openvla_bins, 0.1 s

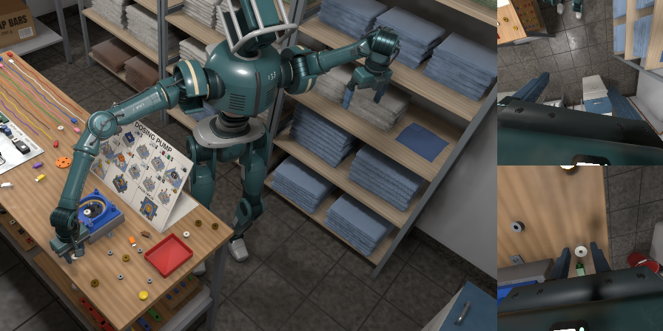R -573 298 1456, -12 68 73, -65 50 -57, 38. L 354 -200 1379, -13 68 72, 91 -21 36, 110. Base. Camera 2206, 12 -68 -72

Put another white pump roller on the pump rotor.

128 128 128 128 128 128 87 128 128 128 128 128 128 255 128 128 128
